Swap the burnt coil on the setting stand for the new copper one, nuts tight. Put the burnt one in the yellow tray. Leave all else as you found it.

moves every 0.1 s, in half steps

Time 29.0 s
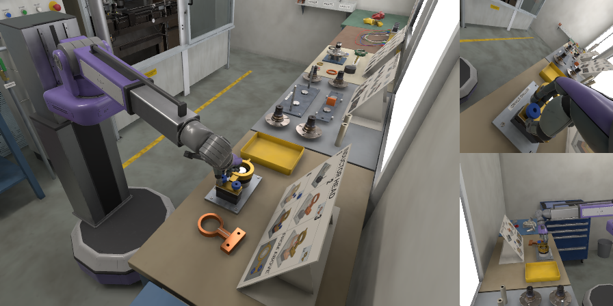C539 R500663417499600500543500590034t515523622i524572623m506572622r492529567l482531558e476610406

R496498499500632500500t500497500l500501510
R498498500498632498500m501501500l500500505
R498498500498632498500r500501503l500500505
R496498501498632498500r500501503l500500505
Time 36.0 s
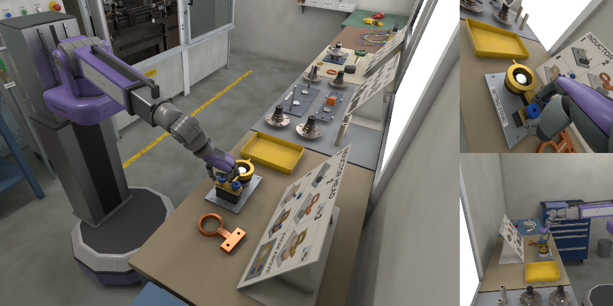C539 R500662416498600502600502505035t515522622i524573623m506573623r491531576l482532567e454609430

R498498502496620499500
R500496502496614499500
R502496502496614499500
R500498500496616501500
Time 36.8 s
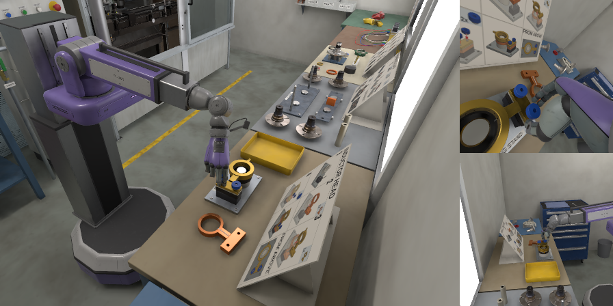C539 R500662417501600502485502401036t515522622i523573623m506573623r491531578l482532570e477609454

R498498500497630504500
R498498500499632504500
R500498500500634502500
R498498498501618504500
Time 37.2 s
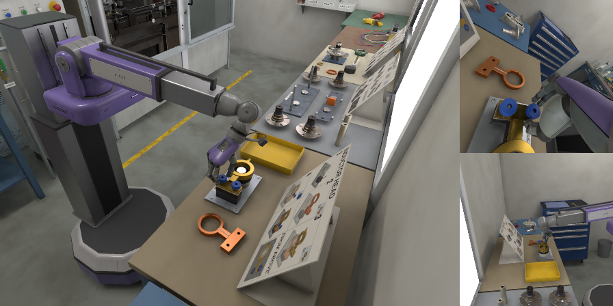C539 R500662417501600500414501449036t515522622i523573623m506573623r491531578l482532570e498609445

R498496498501574504500
hold
hold
hold
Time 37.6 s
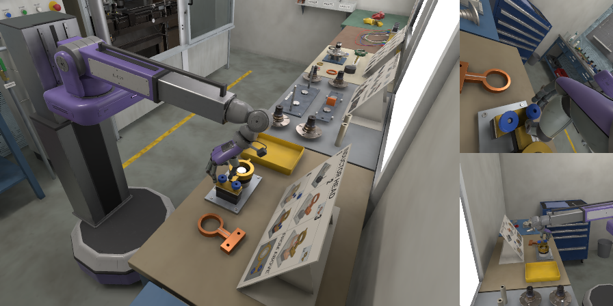C539 R500662417500600500402500479036t515522622i523573623m506573623r491531578l482532570e504610437

R498498500500498500500i500501500m500499500
R498498500500496500500t500504500i500498500m500496500
R498498500500494500500t500507500i500494500m500493500
R496498499500490500500t500510500i500491500m500490500
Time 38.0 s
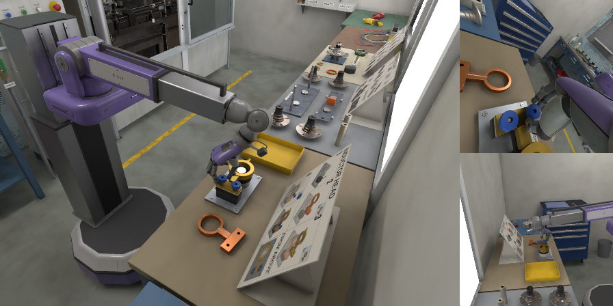C539 R500662416499600500403499476026t515527622i523570623m506568623r491531578l482532570e504610438

R496498499500476500500t500509500i500491500m500495500
R498498500500454500500t501500500i500497501m500499500
R498500500500420498500t501507497i500502500m500497498r500499498l501500499
R496500501500390498500t501514495i499498499m500493497r500499496l502500497
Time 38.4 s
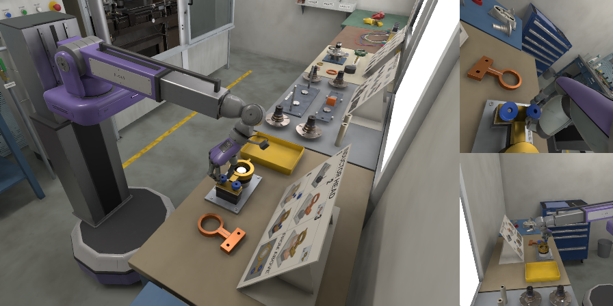C539 R500662416500600501420500440023t516528622i523567623m506566623r491531577l482532569e499609444

R496498501500374498500t500517494i499495498m500491497l502499496
R496498501500368500500r500499496l502499496
R496498499498366498500t499518494i500493498m500489496r500499496l501499496
R496498499498368498500r500499496l501499496
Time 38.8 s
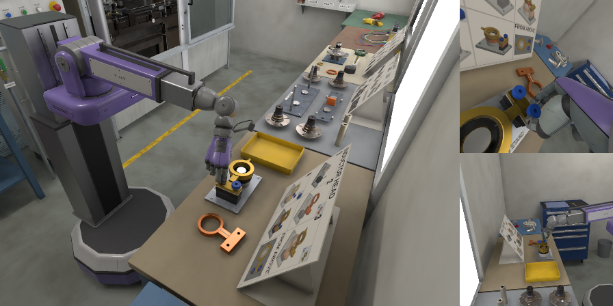C539 R500662417499600502495501400021t517529622i524565622m507565623r492530573l483530564e479609454

R494498499498370498500t498518494r500499496l501500496
R496498499500374498500i499495499r500499496l501500497
R496498499501378496500r500499496l501500497
R496498497501382496500m499489496r500499496l500500498
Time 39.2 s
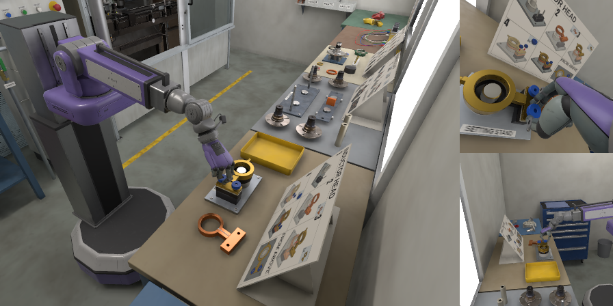C539 R500662417498600501572502431021t516529622i524565622m507566623r492529568l484530559e459609448

R494498497501386496500
R496498497501384496500i499494499r500500496l500501499
R496498497503378496500
R499498496503372496500
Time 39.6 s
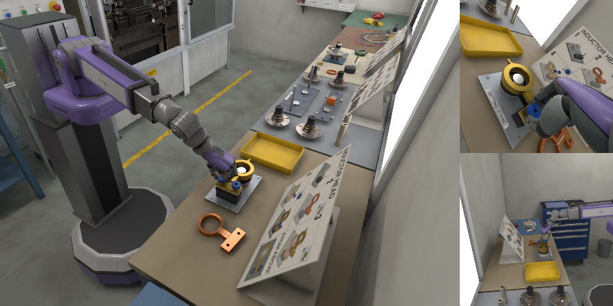C539 R500662417499600499600502504021t516530621i524566623m506566623r492528565l483531557e453609432

R499498496504370499500
R500498498504370499500
R500498498504368499500
R500498498504368499500
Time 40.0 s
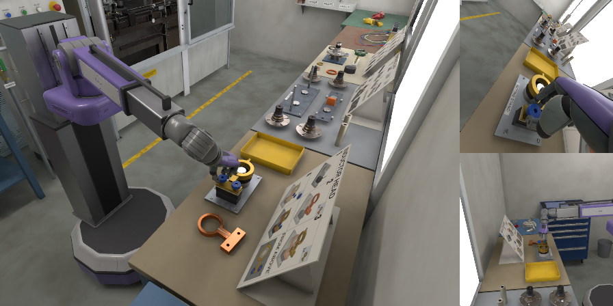C539 R499662417500600499560500580021t516530622i523565623m506566623r492528565l483531557e465609412

R500498498502368500500
R500498498502368502500
R502498500502390502500
R502498500504438503500t498517494m499488496r500500498l501500500
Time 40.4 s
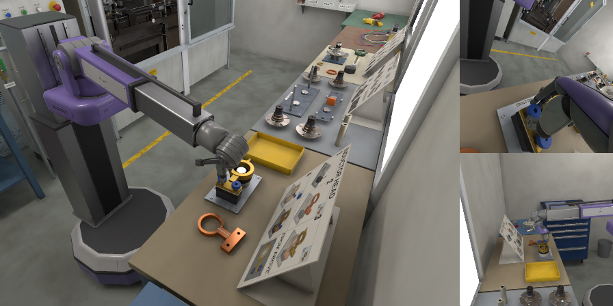C539 R500662416501600500491501600021t516530622i524565623m506566623r492528565l483531557e486609405

hold
hold
hold
R500498502500502500500t498510497i500497499m500493498r500500499
R500498502500504500500t500501500i500499500m500499500r499500500
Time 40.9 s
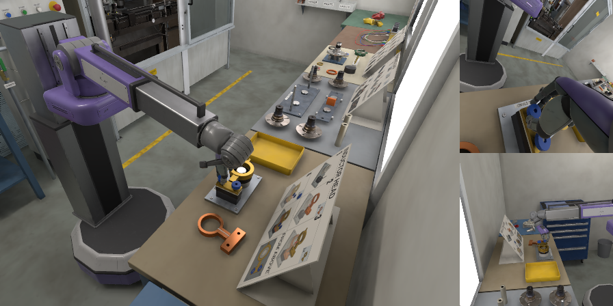C539 R500662416500600501481499598021t516530622i524565623m506566623r492528564l483531556e489610405

R500498502500506500500t500499500i500501500m500501500r499500500
R500498502500510500500r500500499
R500498500500522500500t500500499i500501500m500501500r501500500
R498500500500540500500t499500500i500502500m500501500
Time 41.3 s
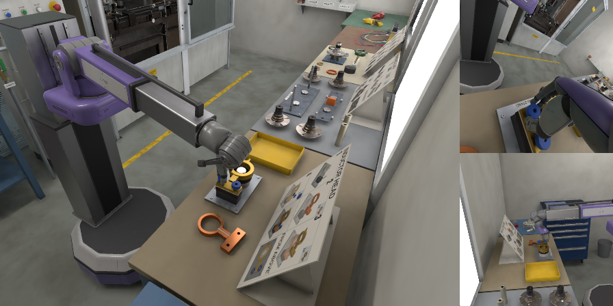C539 R500662416500600500489500599025t516527622i524567623m506568623r492528565l483531556e487609405

R498500500500574500500t499496500i500505500m500505500
R498498502500606500500t499493500i500508500m500506499r499500503l500499504
R496496501500626500500t500495500i500505500r499502509l499500508
R496496501500632500500i500502500l499500506
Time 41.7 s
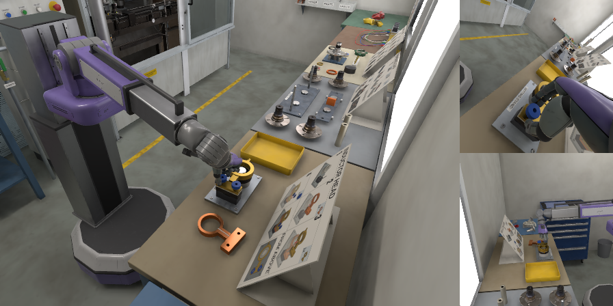C539 R500662417499600500550500586036t515522622i524574623m506573623r492529569l483530560e472609408

R496498499498632498500r499501505l499502509
R498498500498632498500r499501505l500502507
R496498501498632498500r500501503l500501503
R496498501498630500500r500501502l500501502
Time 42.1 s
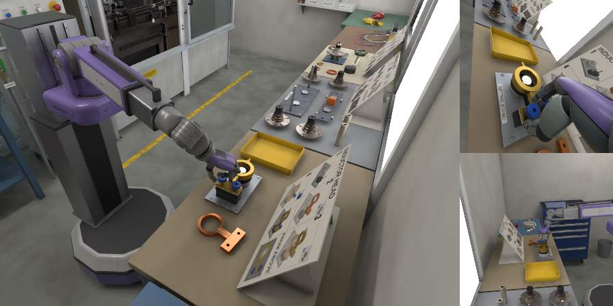C539 R500662416498600502599501515037t515521622i524574623m506574623r491531577l482532568e455609425

R498498502496624499500l500501502
R500496502496618499500
R500496502496616499500
R500498502496614499500l500500501
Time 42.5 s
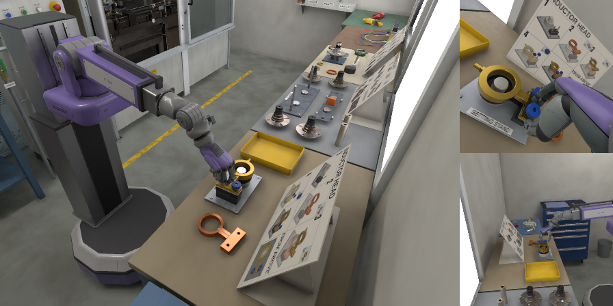C539 R500662417499600503578502437037t515521622i524574623m506574623r491531578l482533570e455608444

R500498500496616501500
R500498498496622501500
R500496498496630501500
R500498498497632504500
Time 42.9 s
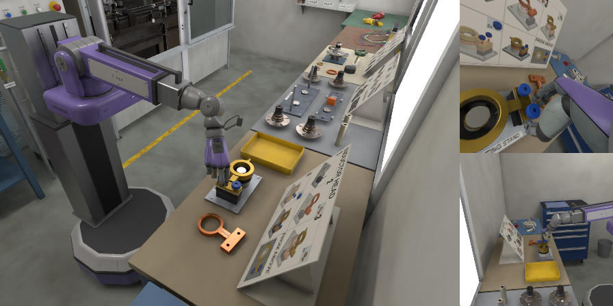C539 R500662417501600502507502400037t515521622i524574623m506574623r491531578l482532570e471609454

R500498500497610504500
R500496500497562504500
hold
R496498499500504502500
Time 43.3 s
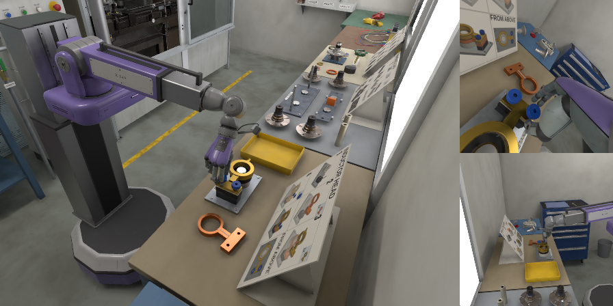C539 R500662417501600500458500409037t515521622i524574623m506574623r491531578l482532570e485609453

hold
hold
R498498500500498502500t500501500m500499500
R498498500500496500500t500505500i500496500m500496500
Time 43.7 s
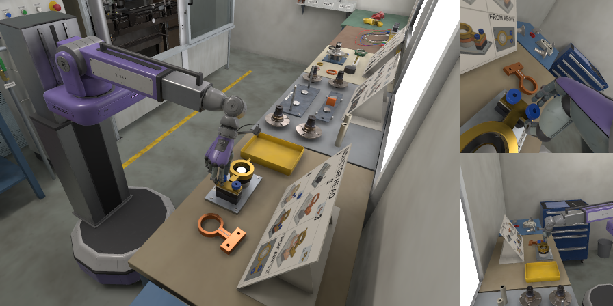C539 R500662417500600500458500409037t515521622i524574623m506574623r491531578l482532570e485609453

R498498500500494500500t500508500i500493500m500493500
R498498500500492500500t499510500i500490500m500490500
R498498500500480500500t500504500i500493500m501495500
R498500498500460500500t500503499i499501500m500501500r500500499l501500500
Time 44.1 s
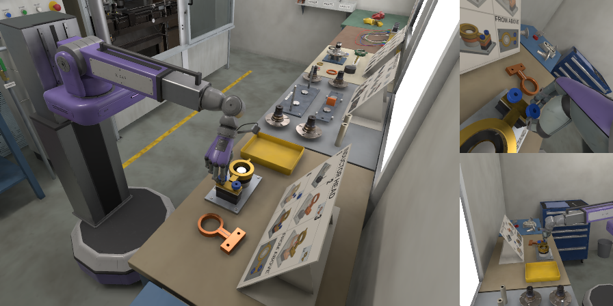C539 R500661417500600500465500406023t515527622i524566623m506566623r491531578l482532570e483609454

R496500499502424500500t501510496i499499499m500499498r500499496l501499497
R498500500502392500500t501517494i499495498m500495497l502499496
R496498499500376498500t501515494r500499496
R496498499501376496500t500516495i499491498m500492498r500499496l502500496
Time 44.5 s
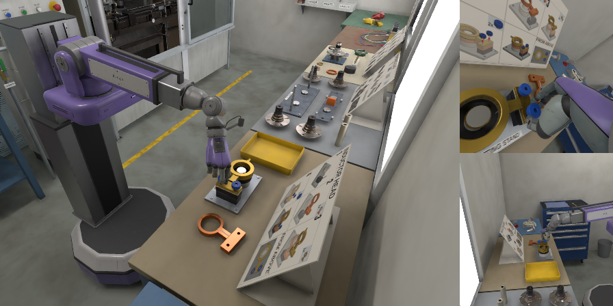C539 R500662417498600501529502404022t516530621i524567622m506567622r492530575l483531566e467609453

R496496497501380496500r500499496l501499496
R498496498501384496500r500499496l501499496
R498498498501384496500t500515495m500491497r500499496l501499496
R498498498501382496500r500499496
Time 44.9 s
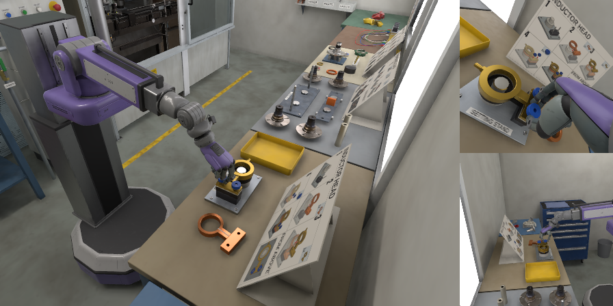C539 R500662417498600500589502454021t516530621i524567622m506566622r492529570l484530561e454609441

R498498498502378498500m500492497r500499496l500500498
R498498498502374498500r500499496l500501498
R500498498504368499500
R500498498504368499500
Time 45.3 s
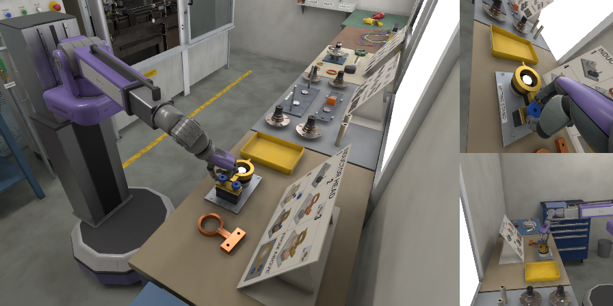C539 R500662417499600499593502536021t516530621i524567622m506566622r492528567l483531558e458609421

R500496500504368499500r500500497l500500499
R498496500504370501500
R498494500504368501500
R500492500502368500500
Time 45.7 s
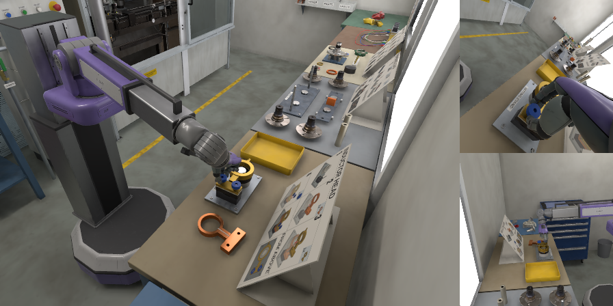C539 R500661417500600499530501595021t515530621i524567622m506566622r492528565l483531556e476609406

R500492500502390502500
R500492500502436502500
hold
R498496502502496502500
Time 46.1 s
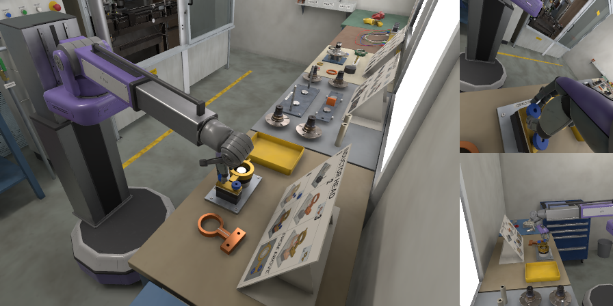C539 R500661416500600500481500598021t515530621i524567622m506566622r492528565l483531556e489608406

hold
R498496500
R496480499498502498500
R494462499495508493500
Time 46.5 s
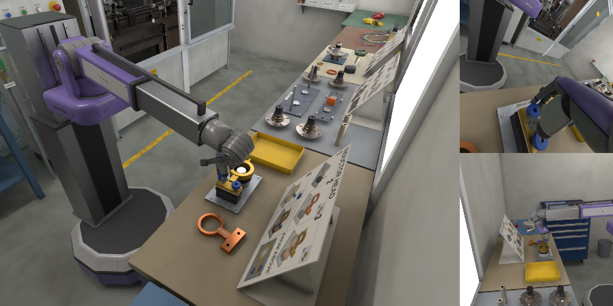C539 R500659416500600500481500598021t515530621i524567622m506566622r492528565l483531556e489607406

R485462493497534493500
R478474486501562496500
R469484481502584498500
R467490478502594498500
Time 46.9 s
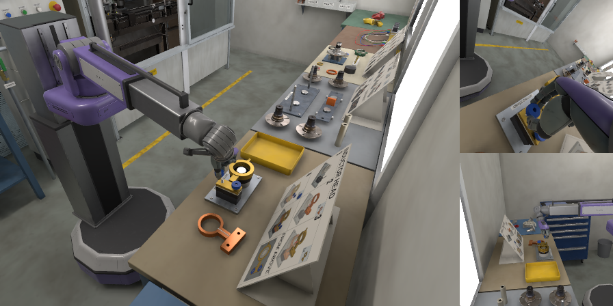C539 R497654414502600498517501599021t515530621i524567622m506565622r492528565l483531556e476602404

R465494478502596498500
R465496478504598499500
R465498480504598501500
R465498480502598500500
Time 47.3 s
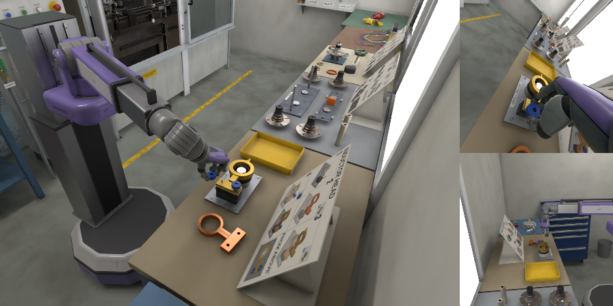C539 R490653410501600500574499567021t514530621i524567622m506565622r492528565l483531556e455602407

R463506480500598500500
R463514480500598500500t503515495r500501498
R465538482500598500500
R466562482500598500500
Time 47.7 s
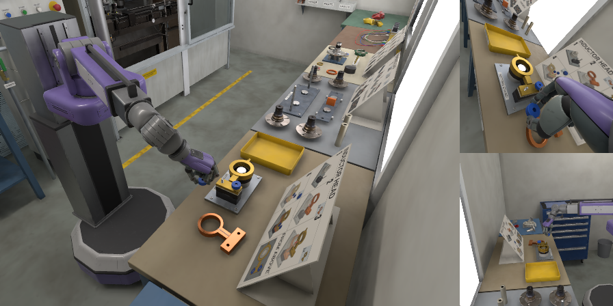C539 R484655406500600501599500515021t515530621i524567622m506565622r492528564l483531556e440605419

R466582484498592502500
R470586487498580502500
R481580493498552502500
R490570496
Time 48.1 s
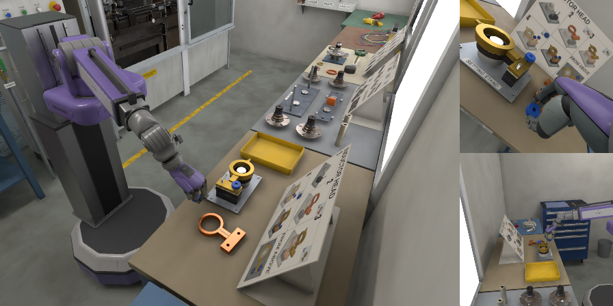C539 R478673403500600501589501455021t516530621i524567622m506565622r492529564l483531556e435618430

R498552500
R498532502498500500500
R498514502
hold
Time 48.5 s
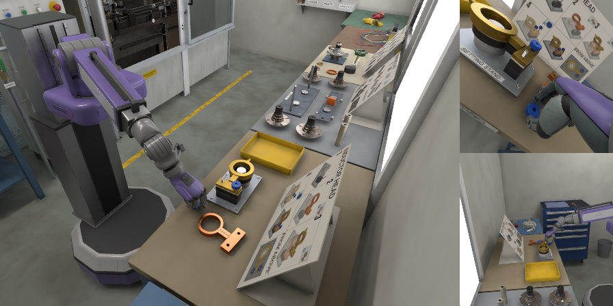C539 R478680403500600501588500453021t516530621i524567622m506565622r492529564l483531556e435624431

hold
hold
R500500500t501509498i500495499m500496499
Rt500501500i500499500m500499500r500500499
Rt500499500i500501500m500501500r500500501
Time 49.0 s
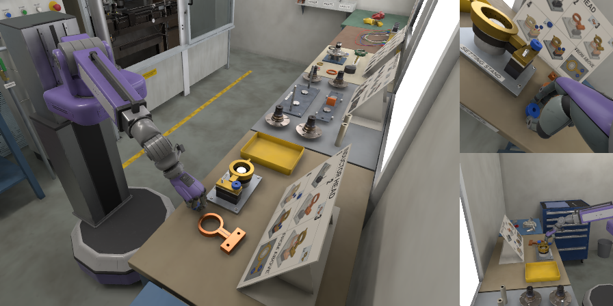C539 R478681403500600500588500453022t515529622i524567623m506565622r492529564l483531556e436624431

Rr499500500
R498498500t500500499i500501500m500501500r500500499
R498496500t500499500i500501500m500501500r500500499
Rt500496500i500504500m500505500
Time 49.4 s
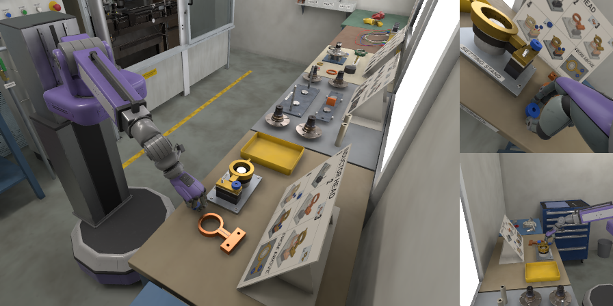C539 R478681403500600500588500453025t515527621i524569623m506567622r492528564l483531556e435624431

R500492500t500493500i500506500m500507500r500500504l500499505
R500470500r499501509l500500508
R500446500t500497500l500500506
R500422500500504500500l500502508
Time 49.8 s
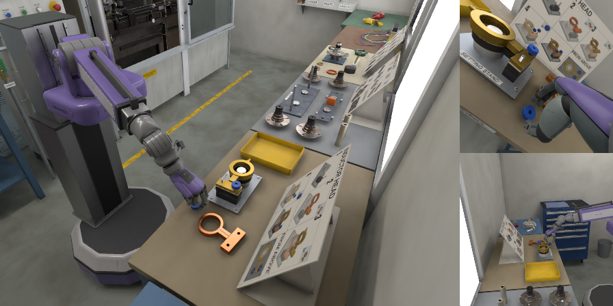C539 R478675403500600500588500453038t515521621i524574623m506574622r492529572l483530563e435620431

R502412500500508500500r500501503
R510414502500524500500r500501503l500501505
R518424503500540500500r500501503
R526444504500554500500l500501502
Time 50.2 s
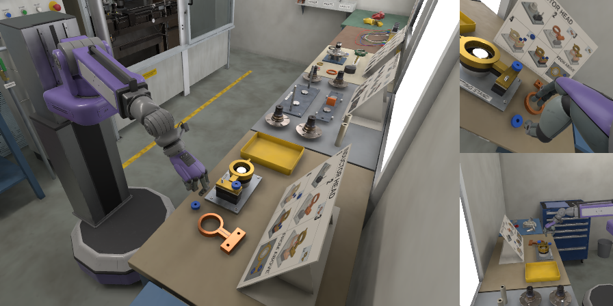C539 R480659403500600500580501441038t515521622i524574623m506574622r492530577l482531568e438606434

R530462503498560498500l500501502
R532474503498564498500r500501501l500501502
R534480506498568500500
R537486506500574500500
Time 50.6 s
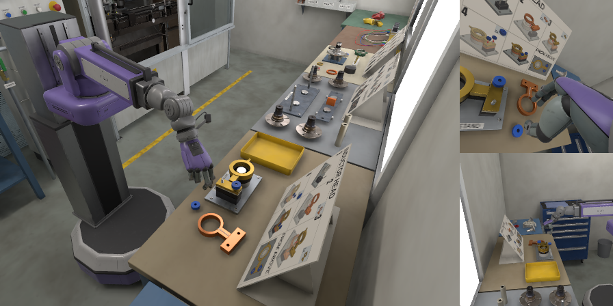C539 R486653404501600500548500412038t515521622i524574623m506574622r492532578l482532570e449602442

R539492509500580500500
R543496509500588500500
R545498512500594500500
R547500512500598500500
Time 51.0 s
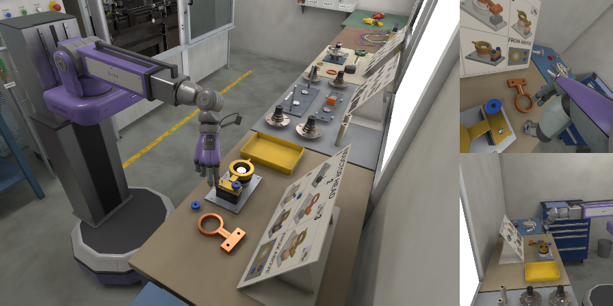C539 R494651406501600500491500400038t515521622i524574623m506574622r492532579l482532570e471601446

R547502512500598502500
R551506513502598502500
R551510513504598503500
R549514512504596503500
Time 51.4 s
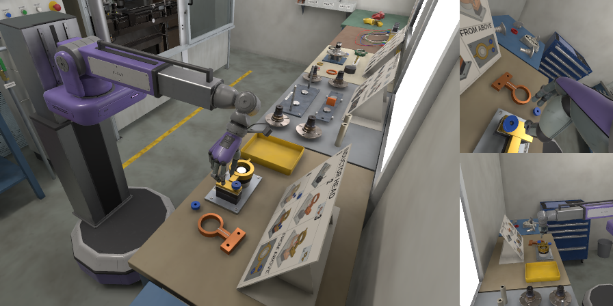C539 R504652408501600499431500428038t515521622i524574623m506574622r492532579l482532570e497601442

R543518511504588503500
R531530509504570503500
R515540505504550503500
R504540501502532500500
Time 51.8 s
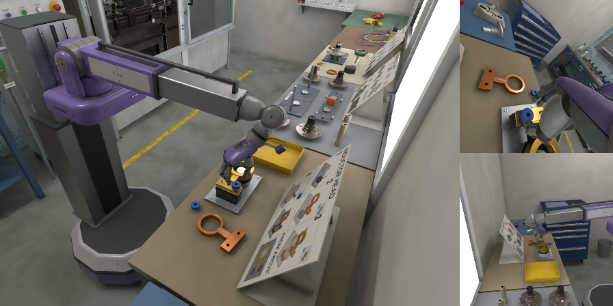C539 R511658410499600500405499469038t515521622i524574623m506574622r492532579l482532570e514606434

R500532500502520500500
R498520500502510500500
hold
hold
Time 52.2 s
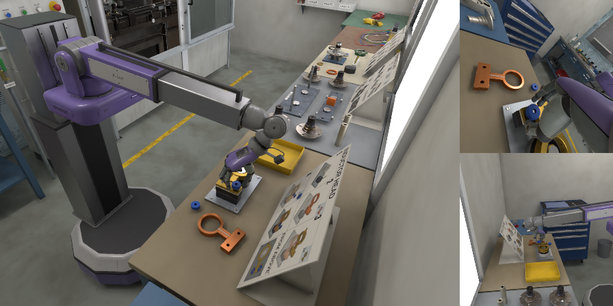C539 R511663410499600500402499478038t515521622i524574623m506574622r492532579l482532570e515610431

hold
Rt500503500i500498500m500498500
Rt500506500i500494500m500495500
Rt500509500i500491500m500491500
Rt500510500i500490500m500490501
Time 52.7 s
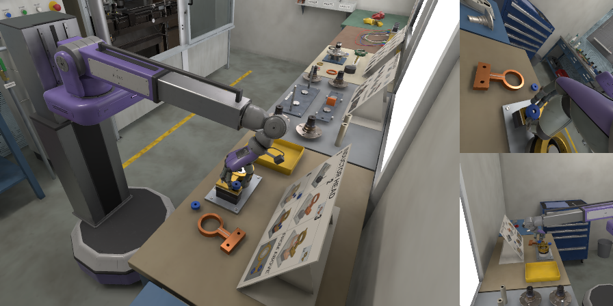C539 R511662410499600500402499478025t515527622i524567623m506567622r492532579l482532570e515610431

Rt500500499i500499500m500501500
Rt501506498i499501500m500500499r500499497l501500499
Rt501515495i499497499m500496497r500499496l501499496
Rt501516495i499495499r500499496l502499496
R496496499500488498500t501512496i499496499r500499496l502499496
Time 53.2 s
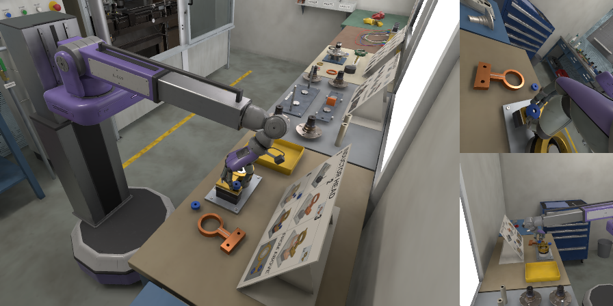C539 R512663410499600500402499478022t516529621i524566623m506567622r492531576l483531567e515610431

R496496499500464498500t501513495i499496498m499495498r500499496l501499496
R496498501500430498500t501515495i499494499m499494498r500499496l501499496
R496498501500398500500t501516494i499494498r500499496l501499496
R494496501498376500500t500518494i499491498m500492497r500499496l501500496
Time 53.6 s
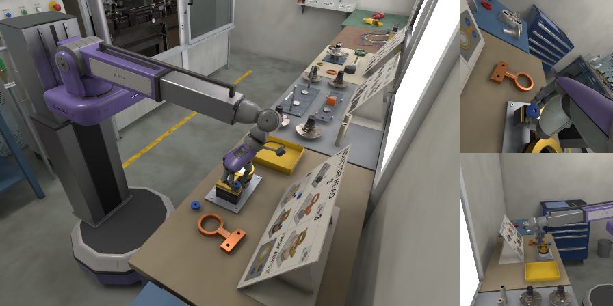C539 R512663410500600501419501441022t517529621i523566622m506566622r492530571l484530562e509610440

R494496499498368500500r500499496
R494496499498368498500r500499496l500500498
R496496499500368498500m500492498r500499496l500500498
R496496499500368498500r500500496l500501499
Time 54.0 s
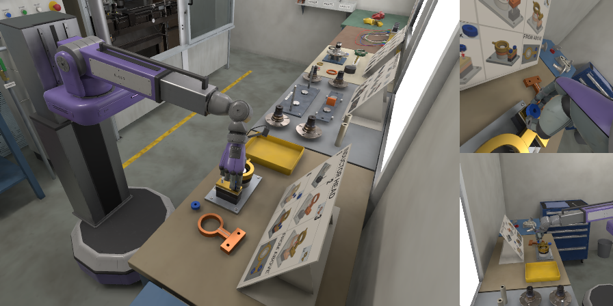C539 R511663410499600502495502400021t516529621i523566622m506566622r492528567l484530558e487610448

R496496499498366498500
R494498499499370496500
R494498499499380496500t499518493r499500497
R496498497501384496500
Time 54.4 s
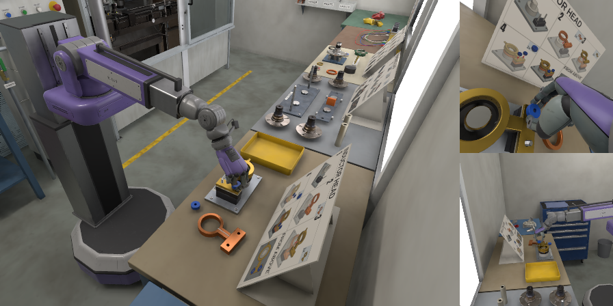C539 R511662411498600501574502432021t516530621i523566622m506566622r492529565l483531557e468609440

R496498497501384496500
R496498497503380496500
R498498498502376498500
R498498498502370498500
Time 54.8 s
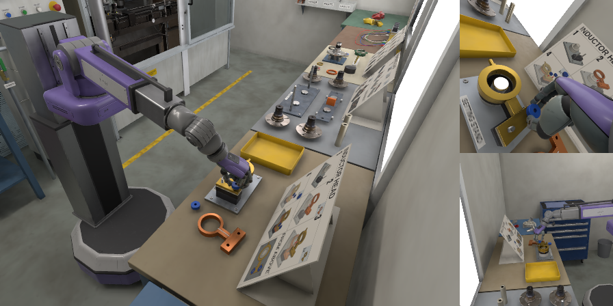C539 R511662411499600500600501506021t515530621i523566622m506566622r492528565l483531557e465609422

R500498498502368498500
R500498498502368498500
R500498498502368498500
R500498498504368501500
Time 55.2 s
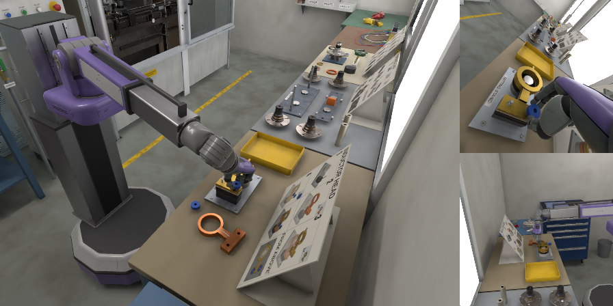C539 R511662410500600499557501582021t515530621i523565622m506566622r492528565l483531557e479610403

R500498500502370502500
R500498500502376502500
R502496502502418502500
R502496502502462502500
